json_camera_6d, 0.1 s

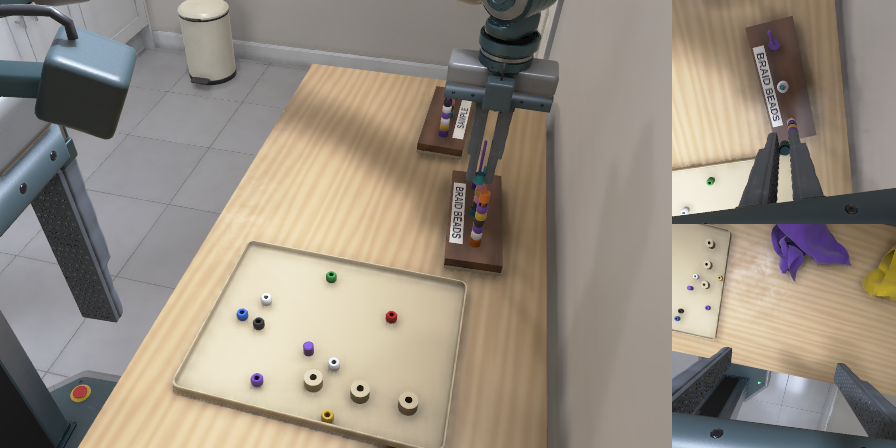R -162 95 319, 0 74 68, -18 66 -72, 128. L 202 -74 823, -1 74 67, 96 19 -20, 13. Base. Camera 655, 0 -74 -68
{"right": {"position": [-0.162, 0.095, 0.319], "rotation": [0.983, 0.127, -0.134, -0.185, 0.664, -0.724], "gripper": 0.128}, "left": {"position": [0.202, -0.074, 0.823], "rotation": [0.273, -0.646, 0.713, 0.962, 0.189, -0.197], "gripper": 0.013}, "base": [0.000, 0.000, 0.000]}

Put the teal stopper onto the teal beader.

{"right": {"position": [-0.162, 0.095, 0.319], "rotation": [0.983, 0.128, -0.133, -0.185, 0.664, -0.725], "gripper": 0.128}, "left": {"position": [0.224, -0.115, 0.866], "rotation": [0.272, -0.650, 0.710, 0.962, 0.186, -0.198], "gripper": 0.000}, "base": [0.000, 0.000, 0.000]}
